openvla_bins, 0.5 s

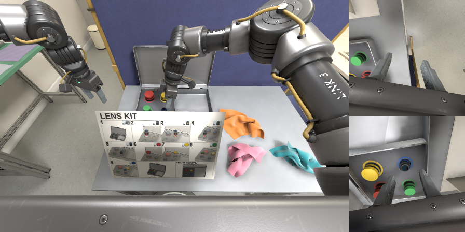R -34 -73 642, -20 58 79, 7 81 -58, 49. L -336 -79 574, 0 58 81, -94 -28 20, 60. Base. Head 0 54. Camera 601, 0 -58 -81

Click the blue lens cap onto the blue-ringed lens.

148 136 123 132 93 70 114 128 128 128 128 128 128 139 128 128 128 128 128
